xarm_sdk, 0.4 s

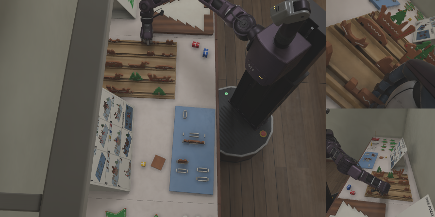R 312 -536 33, 0 0 -100, 62 79 1, 3, tips 13 32 104, 19 48 105, 5 48 104, -8 34 53, -18 33 48. Base. Camera 843 269 1485, -23 -29 -93, -80 60 0
arm.set_servo_cartesian([312.3, -536.1, 32.8, 179.7, -0.1, 141.8])
arm.set_gripper_position(37)
arm.move_thumb(12.9, 31.7, 103.7)
arm.move_index(19.3, 47.6, 105.3)
arm.move_middle(4.7, 47.8, 104.5)
arm.move_ring(-8.1, 33.8, 53.5)
arm.move_little(-17.8, 32.8, 48.1)
base.move(0.0, 0.0, 0.0)

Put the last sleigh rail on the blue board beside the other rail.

arm.set_servo_cartesian([312.3, -535.4, 58.7, 179.7, -0.1, 141.8])
arm.set_gripper_position(0)
arm.move_thumb(13.8, 45.5, 98.7)
arm.move_index(18.4, 39.2, 102.3)
arm.move_middle(4.8, 41.8, 101.5)
arm.move_ring(-8.1, 33.8, 50.1)
arm.move_little(-17.0, 33.2, 45.2)
